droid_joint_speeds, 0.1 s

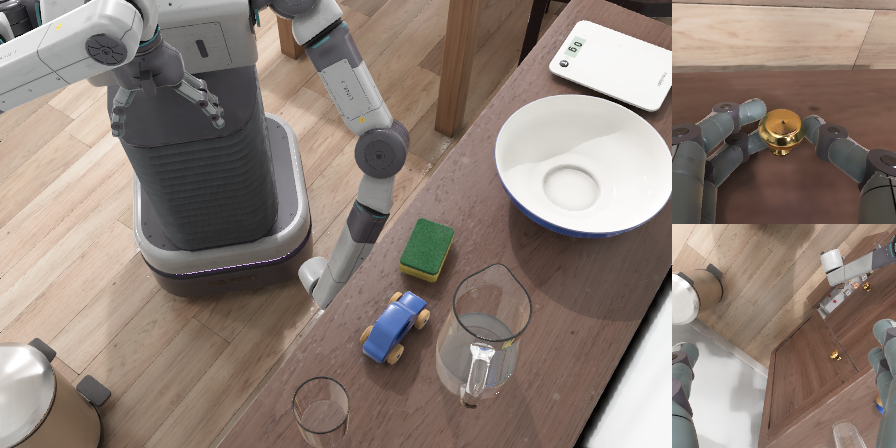R joints 136 12 -70 83 -70 115 170, 489 34 939, 0 0 -100, 0 100 0, 126, tips 0 -75 146, 12 74 147, -12 74 147. L joints 67 28 -110 58 -143 49 -154, 479 311 87, 15 35 -93, -71 69 14, 22, tips 0 21 145, 12 -21 147, -12 -15 145. Torso joints 55. Camera 1223 199 1734, -54 5 -84, 16 99 -4

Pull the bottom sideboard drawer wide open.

[0.00, 0.00, 0.00, 0.00, 0.00, 0.00, 0.00, 0.00, 0.000, 0.000, 0.000, 0.000, 0.000, 0.000, 0.000, 0.000, 0.000, -0.04, -0.04, -0.04, 0.16, -0.12, 0.14, 0.22, 0.94, 0.000, 0.000, 0.000, 0.000, 0.000, 0.000, 0.000, 0.000, 0.000, 0.000]
